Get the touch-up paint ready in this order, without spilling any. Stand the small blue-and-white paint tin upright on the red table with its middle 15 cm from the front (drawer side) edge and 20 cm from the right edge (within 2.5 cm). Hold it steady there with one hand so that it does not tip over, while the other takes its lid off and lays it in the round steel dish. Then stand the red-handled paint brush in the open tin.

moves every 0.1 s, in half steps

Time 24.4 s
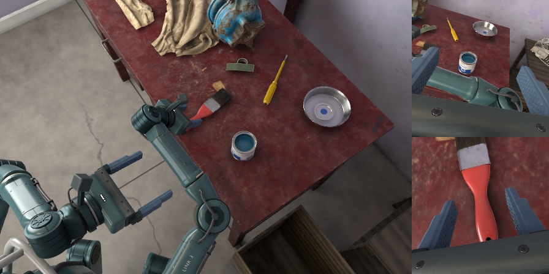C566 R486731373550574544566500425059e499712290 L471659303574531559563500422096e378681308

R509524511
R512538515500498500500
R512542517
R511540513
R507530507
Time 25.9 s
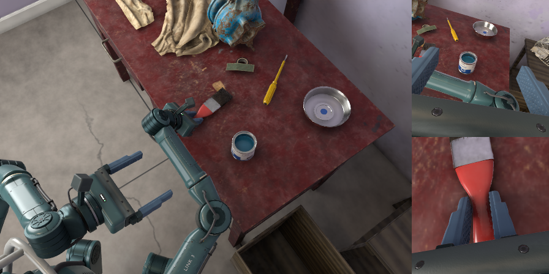C566 R489743377549575545567501426023e500718290 L471659303574531559563500422096e378681308

hold
hold
R500488500500502500500
R500472500500504504500
R502452498501506508500
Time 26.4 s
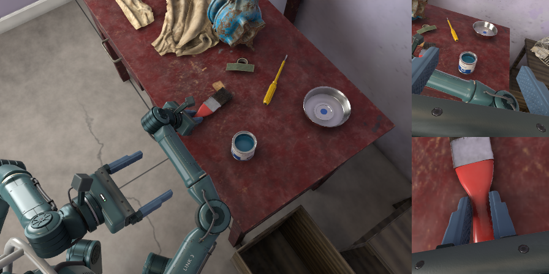C566 R490741377549575544566501425023e499717291 L471659304574531559563500422096e378681308

R503442494501510514500
R509442489502516520500
R515446484504518524500
R518452482505520526500
R520456480503522528500
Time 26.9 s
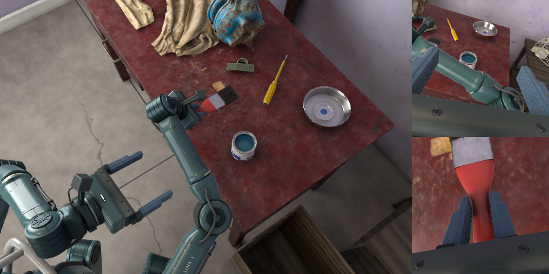C566 R492727375541581541555513418023e499710290 L471659303574531559563500422096e378681308

R520456480503524530500
R522456480503524530500
R522456482505522528500
R520456482505522528500
R520458480503522530500
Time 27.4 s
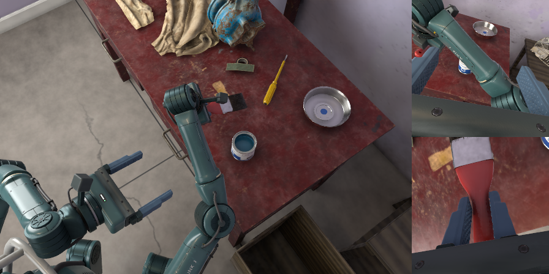C566 R498715369525590537528529409023e501705288 L471659303574531559563500422096e378681308

R520460480503522530500
R520464482503522528500
R520466482503522528500
R522468480503524528500
R522468480505524528500
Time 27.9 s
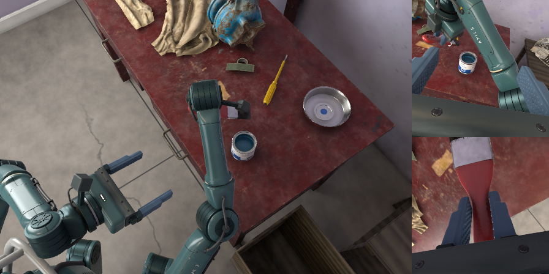C566 R503705364507593536499536407023e503700285 L471659303574531559563500422096e378681308

R522468482505522528500
R522468482503522528500
R522468482503522530500
R520466482505522530500
R522466482505522528500
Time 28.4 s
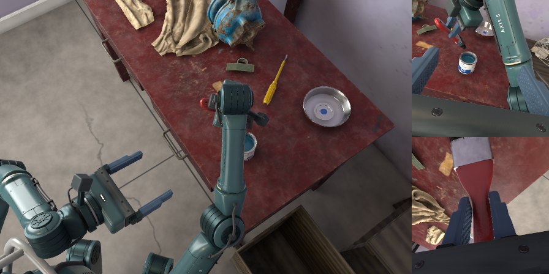C566 R509696359490591540470536412023e505696282 L471659303574531559563500422096e378681308

R522466482503522528500
R522472482503522528500
R522480484503522530500
R522488484503524530500
R522494484503524528500
